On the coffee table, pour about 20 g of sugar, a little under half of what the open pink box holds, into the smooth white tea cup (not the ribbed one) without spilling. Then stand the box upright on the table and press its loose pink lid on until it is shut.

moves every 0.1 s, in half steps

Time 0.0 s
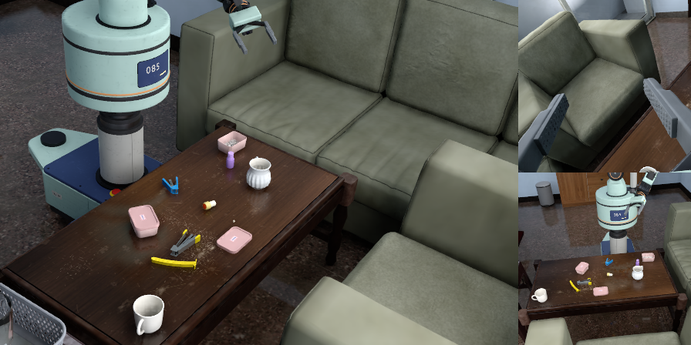C535 R519693675541532415410526466080e477607791

hold
R500504500
R500518500e500518500
R500536500e500536500
R498552500e502552500
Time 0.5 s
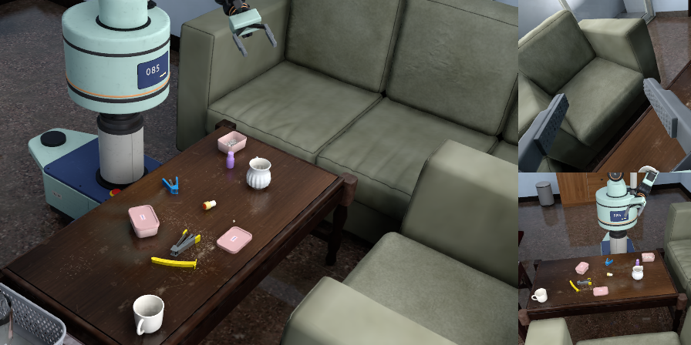C535 R519695675541532415410526466080e478610791

R498556500e506556501
R498554500e506554499
R500550500e502550500
R500546500e498548500
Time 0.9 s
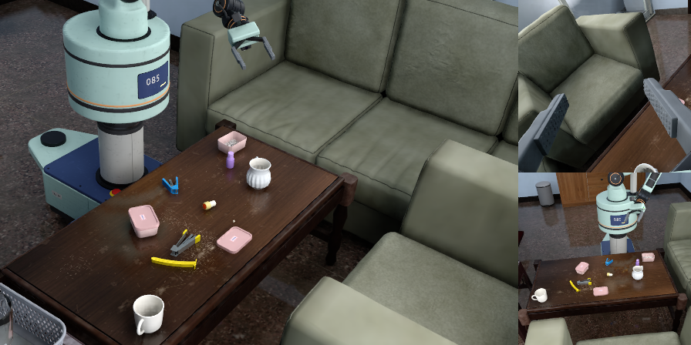C535 R519706674541532415410526466080e479620791

R500540500e492542501
R500524500e490526500
hold
hold
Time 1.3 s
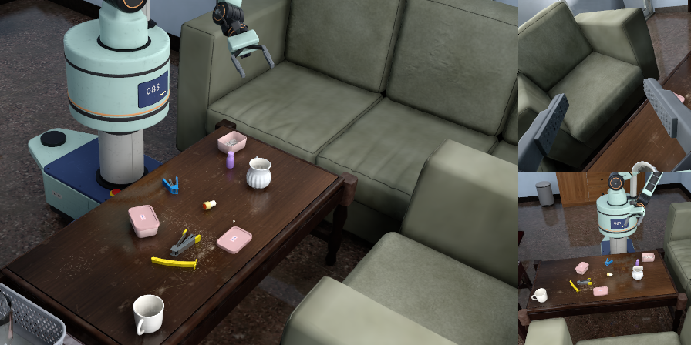C535 R519711674541532415410526466080e477626791

hold
hold
hold
R504520511501496504500
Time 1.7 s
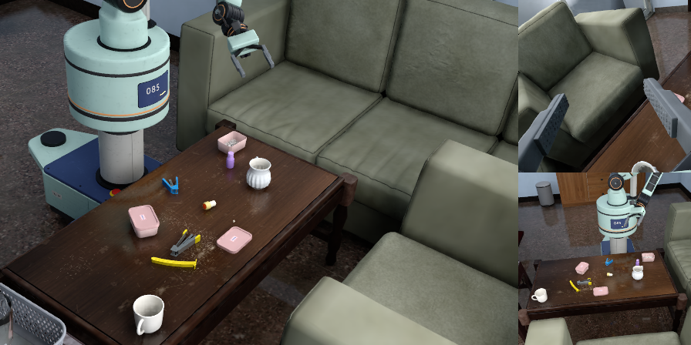C535 R519711674541532415410526466080e477626791

R510546524503492509500
R518576541506486513500
R522596552507482517500
R525608559509478520500e531540497
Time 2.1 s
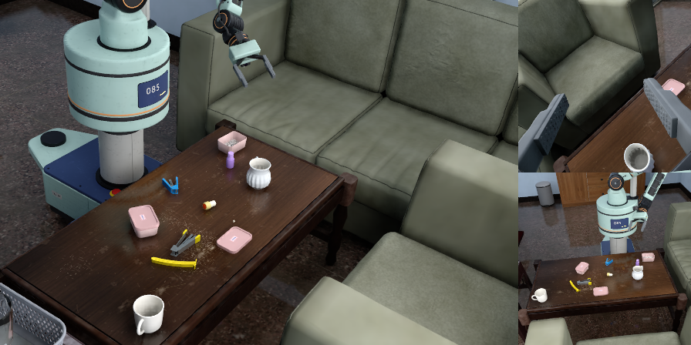C535 R522725682546538420411519459080e480631793

R527614561511476522500
R524614563511474520500
R522616564511472522500
R520616566509470522500
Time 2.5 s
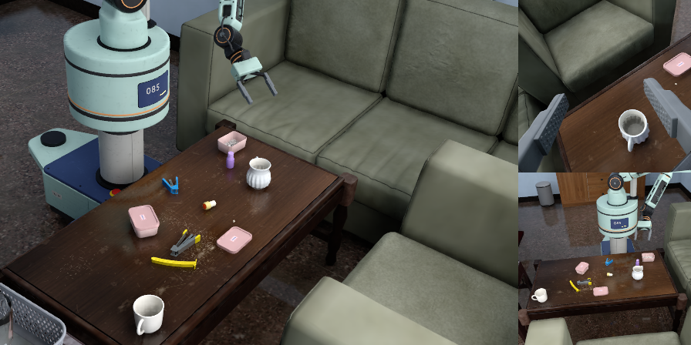C535 R526746693552549430417510445080e486640792

R516612563509466522500e534554489
R512606563507464521500e533552485
R509600558507462519500
R505590556505460517500
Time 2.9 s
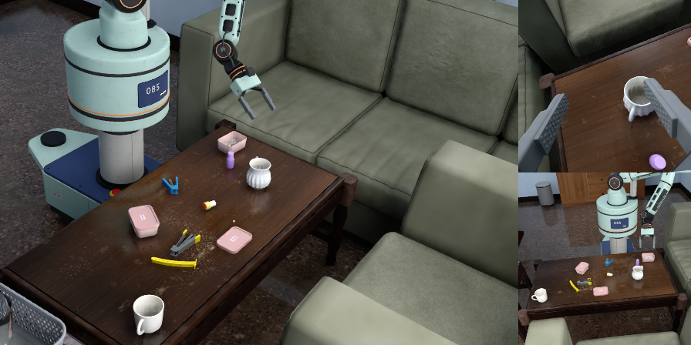C535 R529765705559559445430503428080e492651791

R502582551506460515500
R496570548504458515500
R493562543504458513500
R488552539502458511500
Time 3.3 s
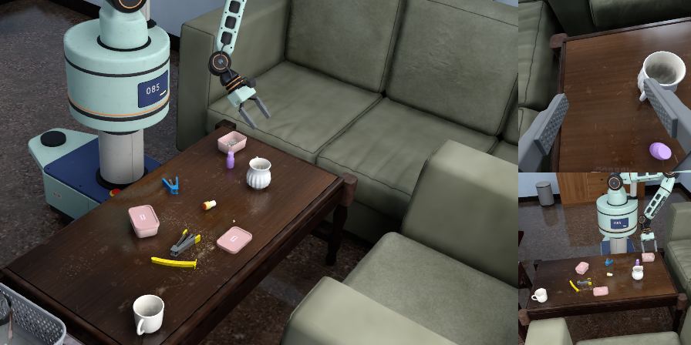C535 R528777712565565460448499414080e496660789

R484546536502458511500e519546483
R483538532501456508500e516548486
R479532527501456506500e516548486
R476526525501456504500e514552490
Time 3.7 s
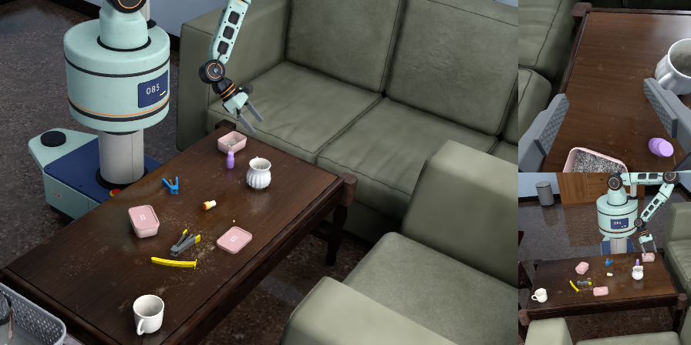C535 R525785719570569481476498403080e499669787

R474520524501458504500e512548488
R472516522499458504500
R470514522499456504500
R470514522500456502500
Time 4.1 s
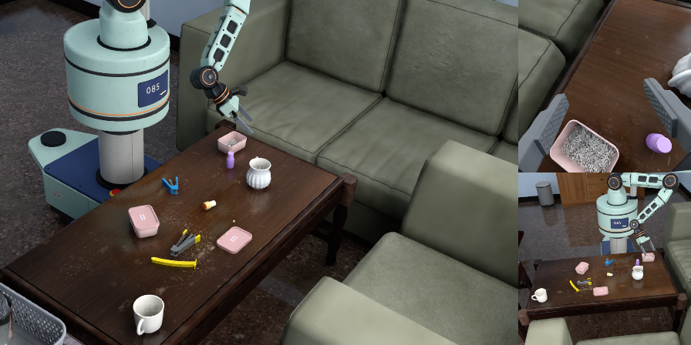C535 R520788722571571498500497400080e501678786

R470514522502456502500
R471514520502458502500
R469514519501456504500
R468514521500456502500
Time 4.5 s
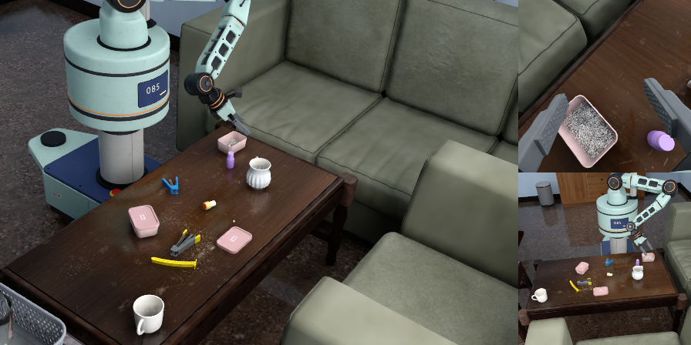C535 R514791727566572520530498405080e501689785

R466514521500456502500
R466514521500458502500
R465514519499458504500
R465514519501458504500
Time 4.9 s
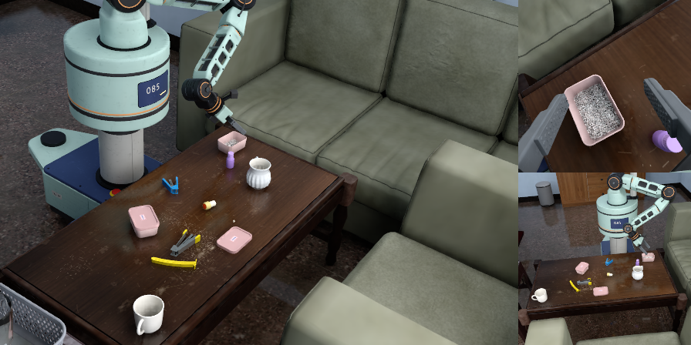C535 R509793730559573534552498415080e499700785

R467516519501456504500
R470524522502458502500
R474532524500462502500
R488538524500472502500
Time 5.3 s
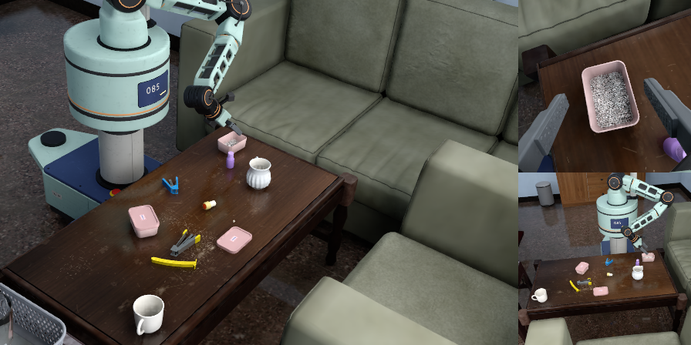C535 R502798734545574550574500433080e496710786

R501538522500484500500
R506528515500494500500
hold
hold
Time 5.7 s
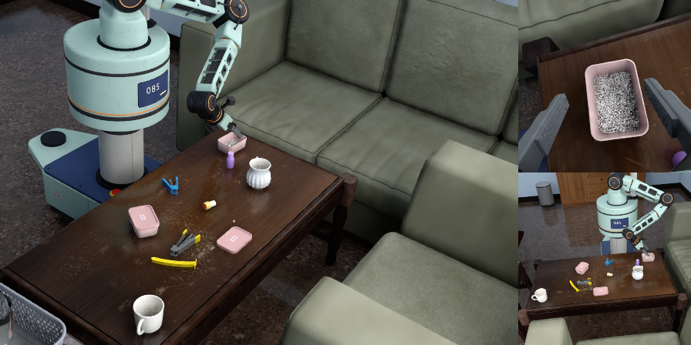C535 R503803737543574552577500437080e494714787

hold
R519508511505502497500
R533520519507502493500
R535538520
R519548511505500497500
